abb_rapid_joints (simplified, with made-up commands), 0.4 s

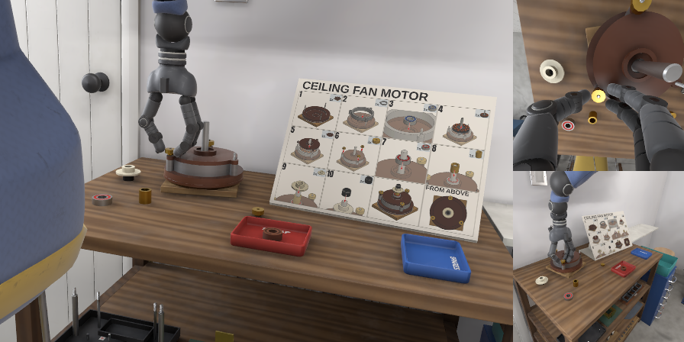R joints 119 2 -138 94 -43 26 -94, 795 53 103, 0 0 -100, 7 -100 0, 27, tips 0 -25 176, 15 24 178, -15 24 178. Torso joints 684. Base. Camera -189 -428 350, 93 26 -26, 29 -96 7
MoveAbsJ [119.1,2.5,-137.5,93.7,-42.6,26.1,-94.1], v10, fine, tool0;
g_MoveTo 26.6;
Set_thumb [0.0,-25.3,176.3];
Set_index [15.2,23.9,178.1];
Set_middle [-15.2,23.8,178.3];
Set_torso [684.1];
Set_base [0.0,0.0,0.0];

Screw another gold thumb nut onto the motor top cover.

MoveAbsJ [123.4,-2.3,-145.7,94.7,-31.5,29.2,-137.9], v100, fine, tool0;
g_MoveTo 15.1;
Set_thumb [0.0,-23.8,176.4];
Set_index [15.2,15.4,178.1];
Set_middle [-15.2,14.2,178.3];
Set_torso [682.6];
